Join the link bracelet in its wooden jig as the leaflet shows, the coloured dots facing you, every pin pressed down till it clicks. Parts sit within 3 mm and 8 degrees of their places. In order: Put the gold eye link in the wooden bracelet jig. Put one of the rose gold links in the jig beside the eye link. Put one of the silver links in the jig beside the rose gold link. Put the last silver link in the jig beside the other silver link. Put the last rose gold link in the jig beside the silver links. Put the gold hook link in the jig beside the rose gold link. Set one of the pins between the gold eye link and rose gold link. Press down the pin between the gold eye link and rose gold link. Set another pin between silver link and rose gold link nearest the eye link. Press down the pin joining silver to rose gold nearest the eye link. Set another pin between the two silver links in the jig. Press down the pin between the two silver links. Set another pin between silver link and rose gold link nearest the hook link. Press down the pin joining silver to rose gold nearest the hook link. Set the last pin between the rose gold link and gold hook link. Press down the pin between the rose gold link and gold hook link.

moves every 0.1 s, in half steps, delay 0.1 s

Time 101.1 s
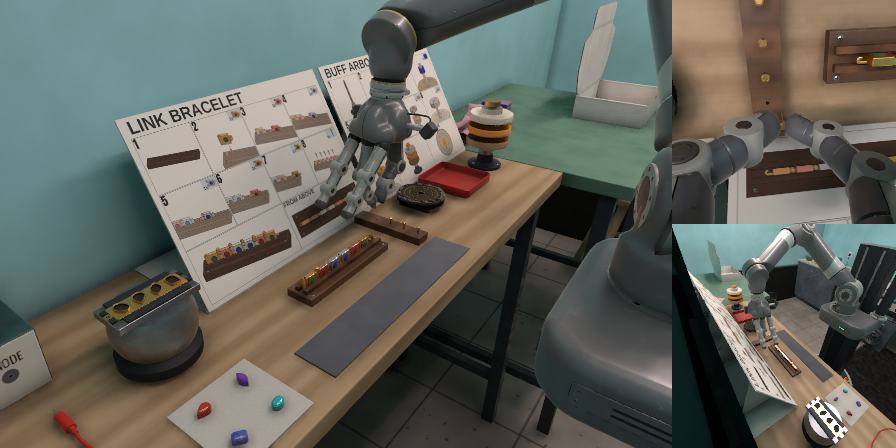C528 R517599461493599493432490428002t500485675i530611668m500510678r470611668e611499439

R459498421i500494504r500495503e470490497
R457498419i500494504e466488496
R459500417r500499501e464492498
R459500419i500499500r500498501
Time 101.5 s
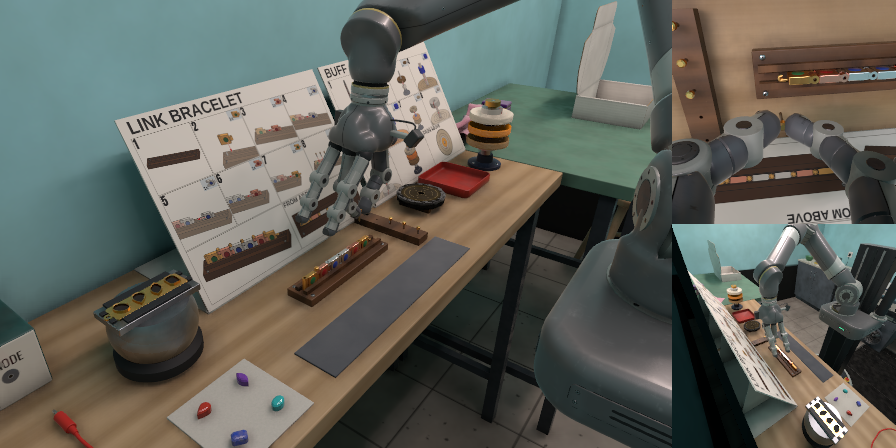C528 R508598443493600493432490428002t500485675i530604672m500510678r470604672e605496438

R459500419
R461500421i500500499r500500499
R467506436i500497501r500499500
R477510455i500495502r500497501e473506505
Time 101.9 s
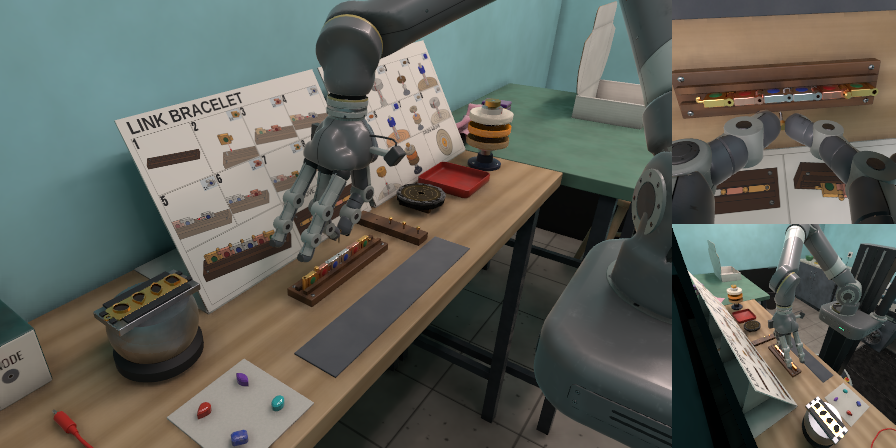C528 R499598425493600493432491428002t500485675i530602673m500510678r470603673e595493437

R489508477i500494503r500494503
hold
Ri500496502r500495502
hold
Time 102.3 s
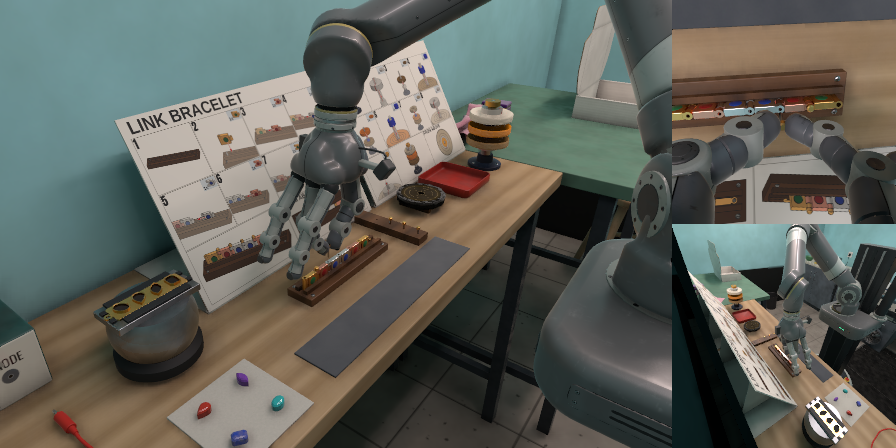C528 R496600419493600493432490428002t500485675i530597675m500510678r470599674e591494437

hold
R498506500
R498510500
R498512500
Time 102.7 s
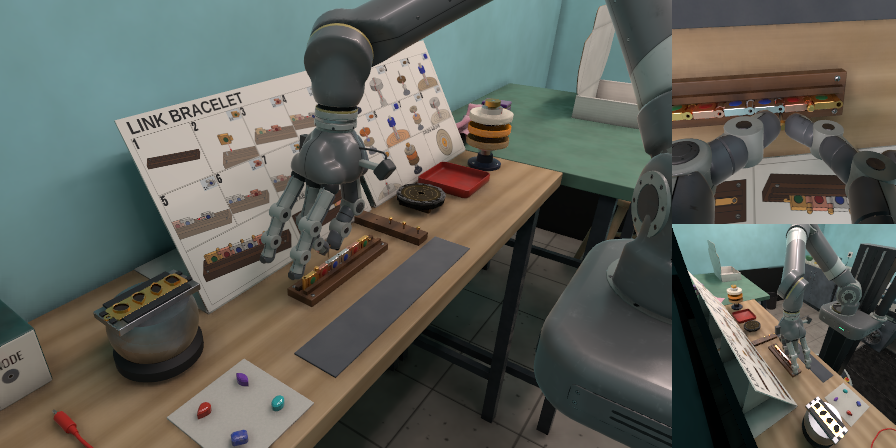C528 R496600419493600493432490428002t500485675i530594677m500510678r470595676e591494437

R500510500
R500510500
R500510500
hold
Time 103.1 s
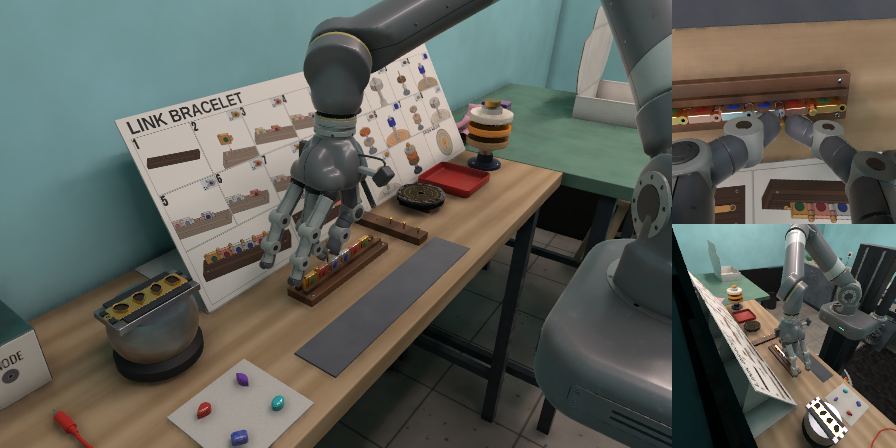C528 R495603419493600493432490428002t500485675i530594677m500510678r470595676e590495438

hold
hold
R500502500t500504499m500494498
Rt500501500m500499500
